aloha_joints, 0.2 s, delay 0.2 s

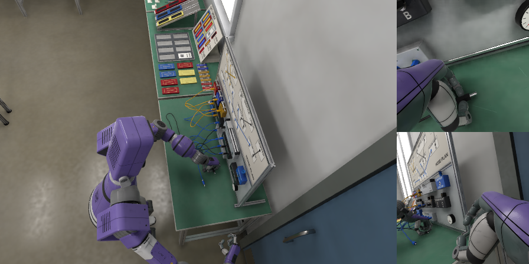R joints 59 46 -80 37 1 76 102, 475 -264 120, -10 86 -50, 80 37 47, 12, tips 18 28 106, 18 66 108, 6 43 74, -10 40 66. L joints 49 37 -66 83 18 -50 78, 520 167 -4, 5 -20 -98, -96 -27 1, 3, tips 17 -33 107, 19 -58 108, 6 -43 74, -10 -40 66. Torso joints 526. Base. Camera 167 -446 1576, 17 50 -85, 98 -19 8
[0.847, 0.644, -1.149, 1.447, 0.315, -0.873, 1.365, 0.03, 0.017, -0.033, 0.107, 0.019, -0.058, 0.108, 0.006, -0.043, 0.074, -0.010, -0.040, 0.066, 1.023, 0.806, -1.390, 0.641, 0.017, 1.335, 1.788, 0.12, 0.018, 0.028, 0.106, 0.018, 0.066, 0.108, 0.006, 0.043, 0.074, -0.010, 0.040, 0.066, 0.526, 0.000, 0.000, 0.000]

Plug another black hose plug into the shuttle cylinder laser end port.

[0.848, 0.648, -1.147, 1.455, 0.318, -0.880, 1.363, 0.00, 0.019, -0.043, 0.101, 0.020, -0.048, 0.102, 0.006, -0.043, 0.071, -0.010, -0.040, 0.063, 1.023, 0.807, -1.389, 0.644, 0.017, 1.334, 1.788, 0.12, 0.018, 0.028, 0.106, 0.018, 0.066, 0.108, 0.006, 0.043, 0.073, -0.010, 0.040, 0.066, 0.525, 0.000, 0.000, 0.000]
